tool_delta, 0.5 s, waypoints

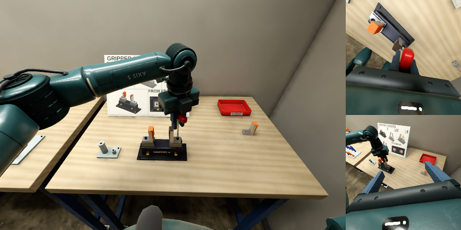R 304 87 191, -46 45 76, 82 -10 56, 110. L 17 316 344, 0 100 1, 88 0 48, 17. Base. Head -8 39. Camera 469, 0 63 78, 100 0 0

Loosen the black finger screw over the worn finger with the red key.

R500500500 L499498501500499382483 E499499
